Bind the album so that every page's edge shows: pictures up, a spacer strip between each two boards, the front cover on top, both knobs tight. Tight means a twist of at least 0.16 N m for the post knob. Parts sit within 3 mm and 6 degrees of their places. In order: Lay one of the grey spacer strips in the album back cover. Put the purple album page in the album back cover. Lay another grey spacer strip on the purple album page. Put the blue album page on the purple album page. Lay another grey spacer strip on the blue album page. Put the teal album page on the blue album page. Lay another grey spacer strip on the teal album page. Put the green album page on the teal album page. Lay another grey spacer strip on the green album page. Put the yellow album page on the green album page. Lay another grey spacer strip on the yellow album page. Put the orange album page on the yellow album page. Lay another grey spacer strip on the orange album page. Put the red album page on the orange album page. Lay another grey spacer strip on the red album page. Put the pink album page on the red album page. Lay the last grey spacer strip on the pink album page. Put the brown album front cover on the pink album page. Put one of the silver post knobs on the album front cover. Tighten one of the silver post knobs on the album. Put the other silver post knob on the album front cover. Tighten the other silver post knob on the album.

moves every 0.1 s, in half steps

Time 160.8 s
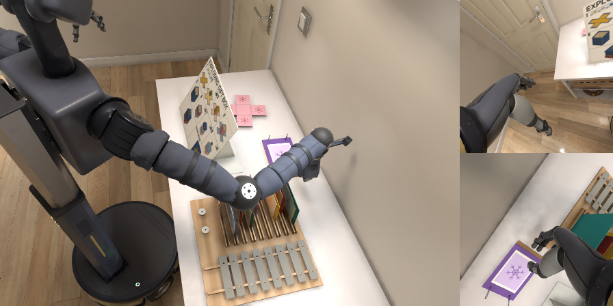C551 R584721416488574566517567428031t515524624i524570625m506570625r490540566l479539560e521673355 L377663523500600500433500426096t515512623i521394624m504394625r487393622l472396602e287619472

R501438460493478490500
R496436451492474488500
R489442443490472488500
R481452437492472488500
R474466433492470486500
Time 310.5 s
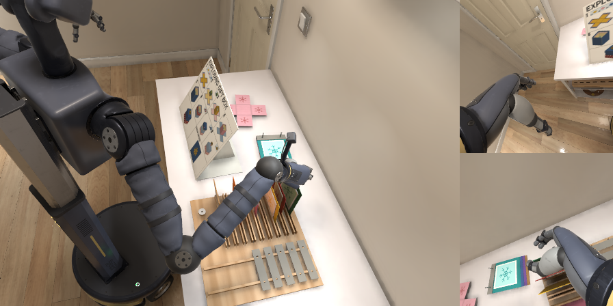C551 R567696398509564577592525469039t518526625i521579625m504580625r490543556l478542551e483691319 L377663523500600500433500426096t515512623i521394624m504394625r487393622l472396602e287619472

R500500500
hold
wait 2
R500500500498498501500t497497500i503496500m502495500r500497510l501497508
R500500500496496501500
R504500499492494500500i502496500
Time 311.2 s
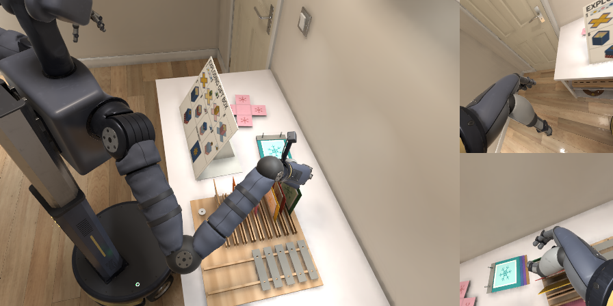C551 R567696398507565576592525470038t516524625i523577625m506576625r490540564l478539557e484690319 L377663523500600500433500426096t515512623i521394624m504394625r487393622l472396602e287619472

R506500498487490500500i501495500m500495500
R506500498483486499500t500501500i500499500m500499500
R506502498481484499500t500506499i500498500m500498500r500500499
R506502498479484498500t500500499i500498500m500498500r501500500
R508502498479482498500t500503499i500497499r500500499
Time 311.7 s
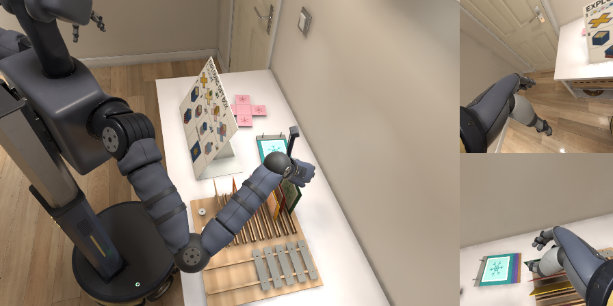C551 R569697397499576565595520478032t515526624i524573625m506573625r490540565l479539559e490683318 L377663523500600500433500426096t515512623i521394624m504394625r487393622l472396602e287619472

R508500498479482500500t500497500i500498500r500500501
R508500498479482500500
R507502496477484499500
R505502496477484499500
R506502498479482498500
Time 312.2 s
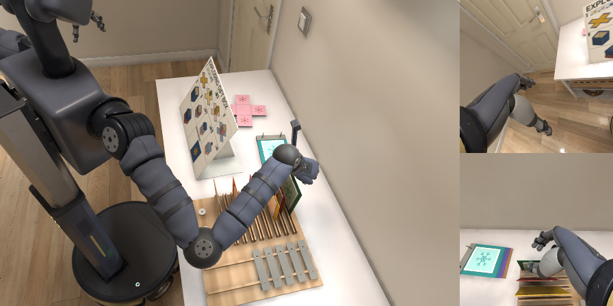C551 R570698395491587548598516490033t515523624i523571625m506571625r490540566l479539559e496674318 L377663523500600500433500426096t515512623i521394624m504394625r487393622l472396602e287619472

R506502498479482500500
R506502498479482500500
R506502498479482498500
R506502498479484498500
R506502498479484500500
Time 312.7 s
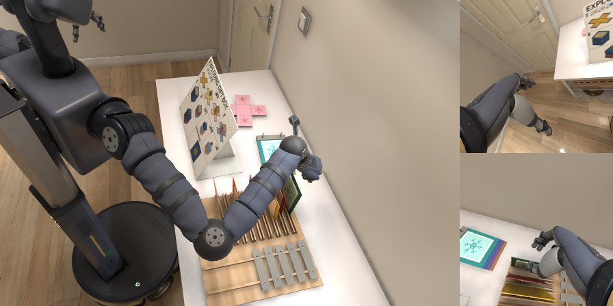C551 R571699394485595528599515503033t515523624i523571625m506571625r490540566l479539559e502664319 L377663523500600500433500426096t515512623i521394624m504394625r487393622l472396602e287619472

R506502498479482500500
R506502498479482498500
R506502498479482498500
R506502498479484500500
R506502498481486499500
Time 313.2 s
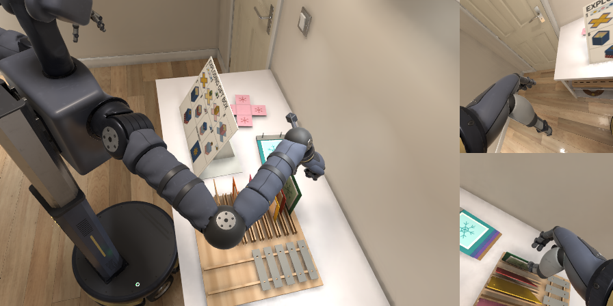C551 R573700393483598506597516516033t515523624i523571625m506571625r490540566l479539559e508653322 L377663523500600500433500426096t515512623i521394624m504394625r487393622l472396602e287619472

R504502499485488498500
R504500499491492498500
R502500499494496500500
hold
R500500500
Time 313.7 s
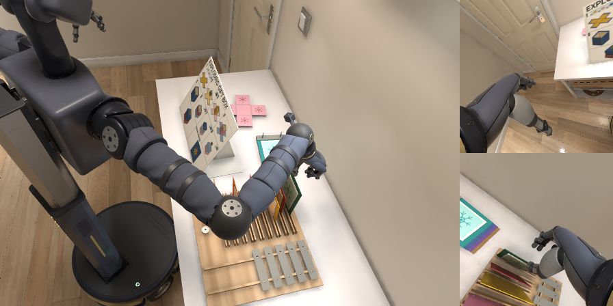C551 R574700392483598496596517521033t515523624i523571625m506571625r490540566l479539559e510647324 L377663523500600500433500426096t515512623i521394624m504394625r487393622l472396602e287619472

hold
hold
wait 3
Re498514501 Le500500500
hold
R500500500e498528501
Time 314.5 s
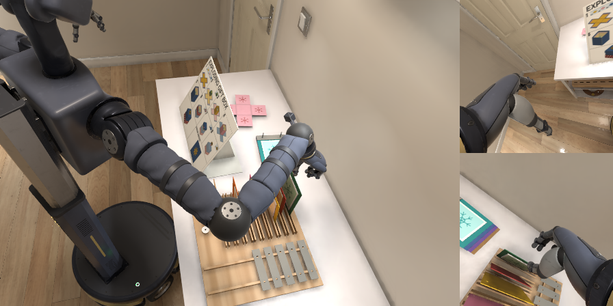C551 R574700392483599496596517521033t515523624i523571625m506571625r490540566l479539559e510649324 L377663523500600500433500426096t515512623i521394624m504394625r487393622l472396602e287619472

Re496538501
Re497546505
Re497550509
Re498554513
hold
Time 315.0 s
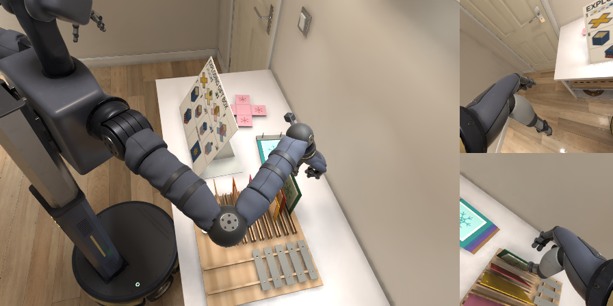C551 R574700392483598496596517521033t515523624i523571625m506571625r490540566l479539559e509661326 L377663523500600500433500426096t515512623i521394624m504394625r487393622l472396602e287619472

hold
hold
hold
R496502499501500498500
R491504498503500495500
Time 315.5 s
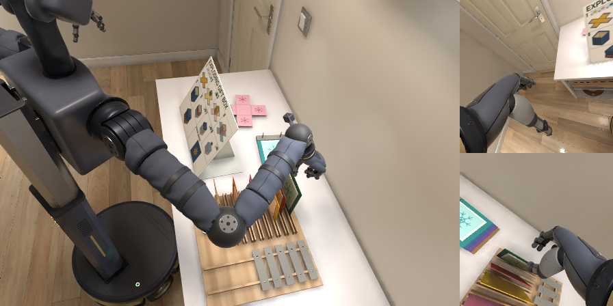C551 R573701392484599497596516521033t515523624i523571625m506571625r490540566l479539559e509663326 L377663523500600500433500426096t515512623i521394624m504394625r487393622l472396602e287619472

R481508499503500491500
R476510497503500489500
R480516496502500491500
R486522496500500494500
R491526498
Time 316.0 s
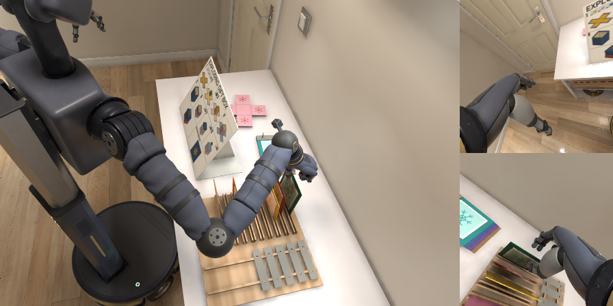C551 R569705391492600498597508521033t515523624i523571625m506571625r490540566l479539559e503672323 L377663523500600500433500426096t515512623i521394624m504394625r487393622l472396602e287619472

R496528499
R498528499
R498526499
R498522501
R501518502
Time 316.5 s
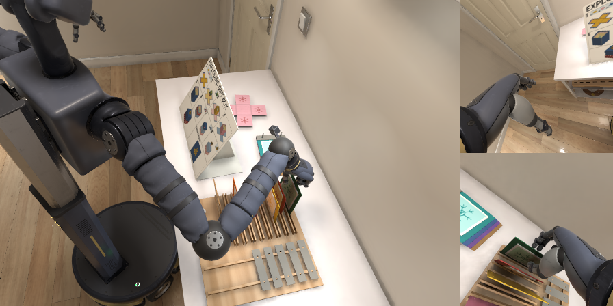C551 R568712391492600498597508522033t515523624i523571625m506571625r490540566l479539559e501676323 L377663523500600500433500426096t515512623i521394624m504394625r487393622l472396602e287619472

R500510500
hold
hold
hold
R500502500t500507500i500491500m500492500
R501504502t500510500i500488500m500488500
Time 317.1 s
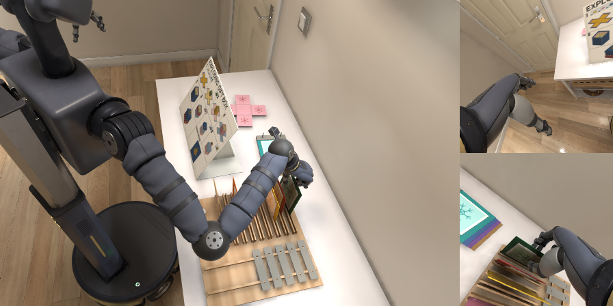C551 R568713391492600498597508521025t515527624i524566626m506567625r490540566l479539559e500677323 L377663523500600500433500426096t515512623i521394624m504394625r487393622l472396602e287619472

Rt500510500i500492500m500489500
R500500500t500503501i500495500m500495500
Rt500502500m500498500
R500500500502500499500t500500499
R500500500t501507498i499495499m500496499r500500498l500500499
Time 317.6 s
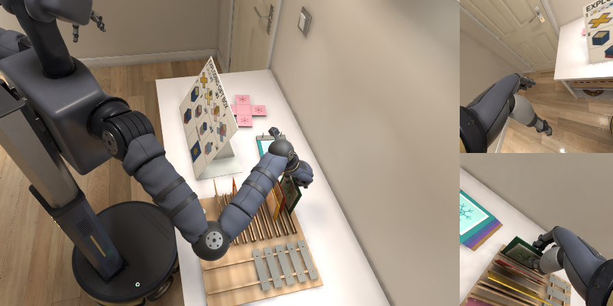C551 R568713391492600499597508521010t515534624i524559626m506559625r490540566l479539559e500677323 L377663523500600500433500426096t515512623i521394624m504394625r487393622l472396602e287619472

Rt500502499i500498499m500499499r500500499l501500500
Rt500507499i500496499m500497499r500500498l500500499
Rt501510497i499496498m500496498r500500497l501500497
Rt499504501i498494498m499493498
Rt499503501i498493497m499493497
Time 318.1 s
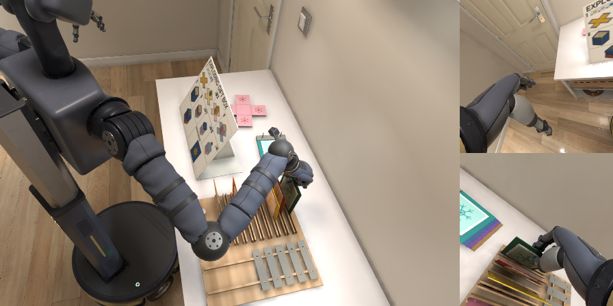C551 R568713391492600499597508522001t515538624i522554624m505554624r490540562l479539556e500677323 L377663523500600500433500426096t515512623i521394624m504394625r487393622l472396602e287619472

Rt499503501m499493496
Rt499504501i498493498m499492496
Rt500508499m500492495
Rt501514496m500493496
Rt501510497i499494497
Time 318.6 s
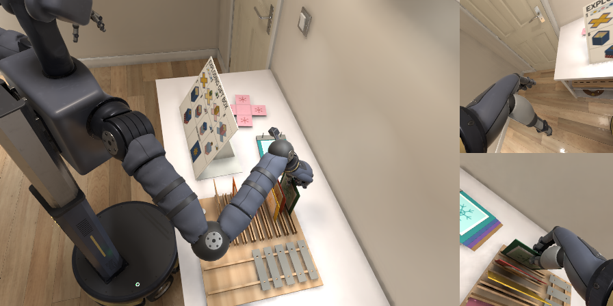C551 R568713391492600499597508522000t514536626i520550624m504550622r490540562l479539556e500677323 L377663523500600500433500426096t515512623i521394624m504394625r487393622l472396602e287619472

hold
hold
hold
R500492500
R500484500
R500478500
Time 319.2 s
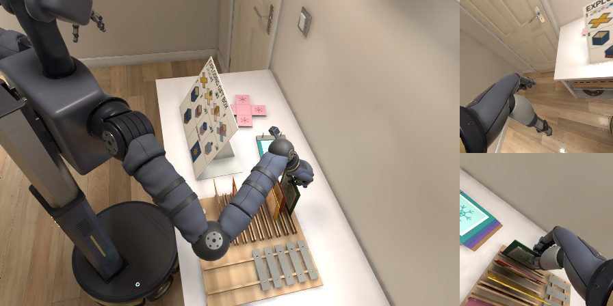C551 R568711391492600499597508522000t513535626i520549623m504549621r490540562l479539556e500677323 L377663523500600500433500426096t515512623i521394624m504394625r487393622l472396602e287619472

R500476500
R501474502
R501472502
R500478500
R502484499
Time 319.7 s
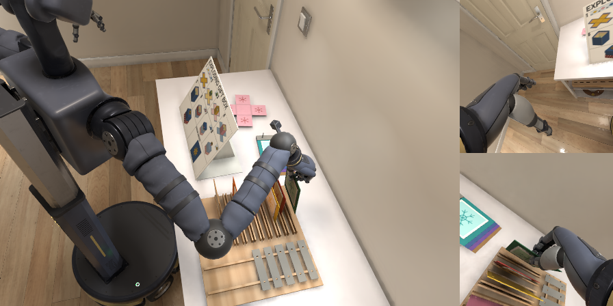C551 R568705392492600499597508522000t513535626i520549623m504548621r490540562l479539556e502674323 L377663523500600500433500426096t515512623i521394624m504394625r487393622l472396602e287619472

Rt501507497i501500500m500502501
R500496500t501506497i501501500m501504502
Rt501507497m501505503
Rt502512495i501498499
R500500500t503516494i501496499m500499501
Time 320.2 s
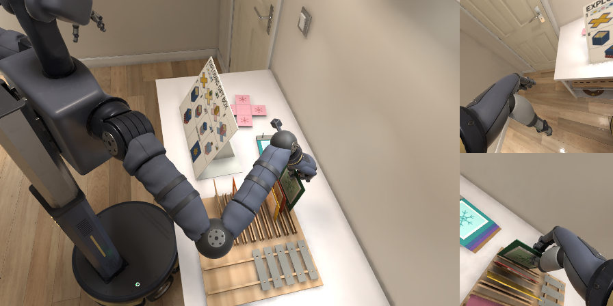C551 R568704392492600499597508522001t514537624i521552624m505554624r490540562l479539556e502674323 L377663523500600500433500426096t515512623i521394624m504394625r487393622l472396602e287619472

Rt503518493i500493497m499494498
hold
hold
R503498497501502502500t500504501i498494498m501494497
R507496494501504504500t500505501m501493496
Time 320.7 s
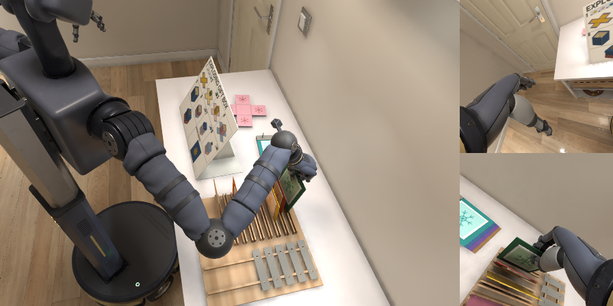C551 R569704391492600499597508521000t514538624i522553624m504553624r490540562l479539556e502674323 L377663523500600500433500426096t515512623i521394624m504394625r487393622l472396602e287619472

R510492491506508505500m501492495
R514488485508512506500t502512497i499492497m501493496
R521486479509514510500t502512496i499492496m501493496
R524482476510516514500t500507497m500494496
R526480474512518513500e509486502
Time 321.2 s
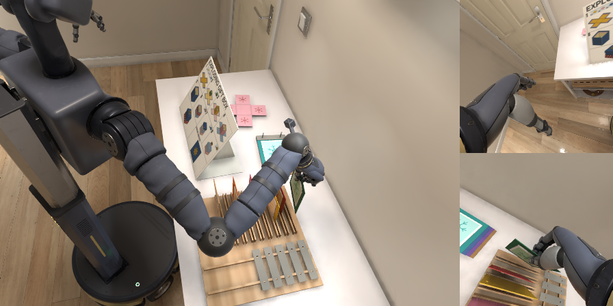C551 R573701387484598508598515511000t515536626i520550623m505549622r490540562l479539556e504673324 L377663523500600500433500426096t515512623i521394624m504394625r487393622l472396602e287619472

R526480474512518511500
R526482474512518511500
R526482476512518513500
R526482476512518513500
R526482476510518514500
